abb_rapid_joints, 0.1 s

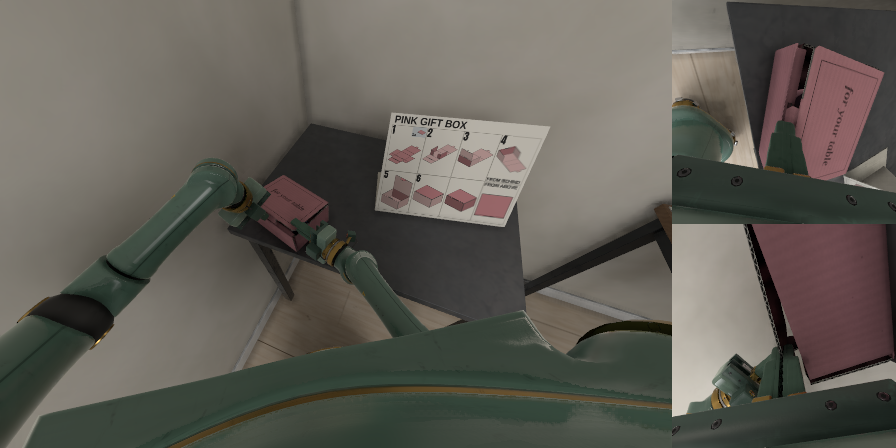R joints -1 -3 -22 88 103 -23 1, 468 29 954, 75 66 0, -9 10 -99, 2. L joints 44 26 -50 98 72 -102 121, 506 115 966, 31 -18 -93, 59 -73 34, 0. Torso joints 435. Base. Camera 107 -14 1461, 56 -11 -82, -19 -98 0
T_ROB_R: MoveAbsJ [-0.6,-3.0,-21.6,88.4,102.6,-22.7,1.4], vmax, fine, tool0;
T_ROB_R: g_MoveTo 1.8;
T_ROB_L: MoveAbsJ [43.8,25.9,-50.2,97.6,72.0,-101.9,121.4], vmax, fine, tool0;
T_ROB_L: g_MoveTo 0.0;
Set_torso [435.1];
Set_base [0.0,0.0,0.0];

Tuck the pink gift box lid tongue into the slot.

T_ROB_R: MoveAbsJ [-0.4,-3.1,-21.4,87.9,103.3,-23.5,0.6], vmax, fine, tool0;
T_ROB_R: g_MoveTo 0.3;
T_ROB_L: MoveAbsJ [44.4,25.7,-50.2,97.8,72.9,-102.9,122.1], vmax, fine, tool0;
T_ROB_L: g_MoveTo 0.9;
Set_base [-0.1,0.0,0.0];
